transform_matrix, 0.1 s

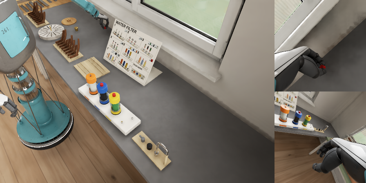R 358 -464 265, 0 0 -100, 100 -1 0, 33, tips 15 23 124, 24 71 125, 6 71 126. L 437 661 43, 0 0 -100, -66 -76 0, 9, tips 15 -35 124, 24 -57 125, 6 -59 125. Base. Camera 983 -887 948, -11 67 -73, 99 16 0
right matrix: 0.013 1.000 -0.004 0.358 1.000 -0.013 -0.002 -0.464 -0.002 -0.004 -1.000 0.265; gripper: 0.033; thumb: 0.015 0.023 0.124; index: 0.024 0.071 0.125; middle: 0.006 0.071 0.126
left matrix: 0.755 -0.655 -0.001 0.437 -0.655 -0.755 0.003 0.661 -0.003 -0.001 -1.000 0.043; gripper: 0.009; thumb: 0.015 -0.035 0.124; index: 0.024 -0.057 0.125; middle: 0.006 -0.059 0.125
base: 0.000 0.000 0.000

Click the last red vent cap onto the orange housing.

right matrix: 0.013 1.000 -0.004 0.358 1.000 -0.013 -0.002 -0.465 -0.002 -0.004 -1.000 0.265; gripper: 0.034; thumb: 0.015 0.022 0.124
left matrix: 0.732 -0.681 -0.001 0.424 -0.681 -0.732 0.003 0.639 -0.003 -0.001 -1.000 0.084; gripper: 0.000; thumb: 0.016 -0.046 0.121; index: 0.023 -0.051 0.123; middle: 0.006 -0.055 0.123
